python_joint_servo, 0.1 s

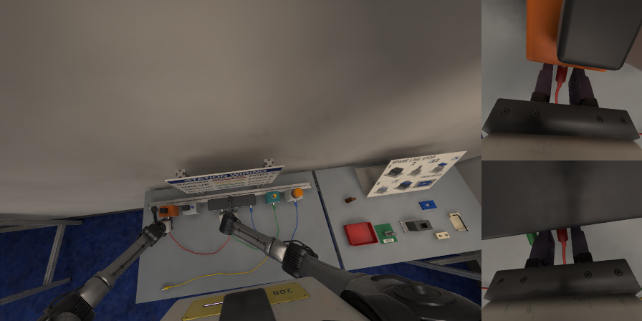R joints 1 -3 -56 63 -19 -57 66, 273 48 71, 32 0 -95, -1 -100 0, 26. L joints -4 46 -50 77 15 -28 48, 281 396 71, 33 0 -94, -2 -100 0, 26. Torso joints 760. Base. Camera 215 -8 1033, 36 -5 -93, -14 -99 0
right.servo_j([0.016, -0.049, -0.985, 1.104, -0.338, -1.001, 1.160])
right.gripper.move(0.026)
left.servo_j([-0.073, 0.801, -0.864, 1.345, 0.266, -0.484, 0.843])
left.gripper.move(0.026)
torso.move(0.760)
base.move(0.000, 0.000, 0.000)

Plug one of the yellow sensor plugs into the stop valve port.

right.servo_j([-0.010, -0.029, -0.987, 1.179, -0.341, -1.044, 1.149])
left.servo_j([-0.137, 0.840, -0.823, 1.439, 0.230, -0.520, 0.885])
